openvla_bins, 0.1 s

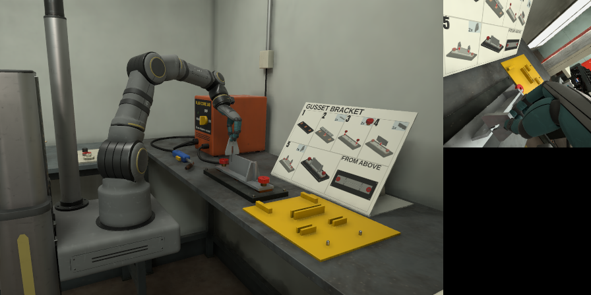R 38 -33 1101, -3 98 18, 59 17 -79, 1, tips 13 32 105, 17 46 105, 4 45 106. Base. Camera 336, 1 -98 -21

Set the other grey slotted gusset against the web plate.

127 132 129 128 128 128 2 128 128 128 128 128 128 128 128 128 128 128 128
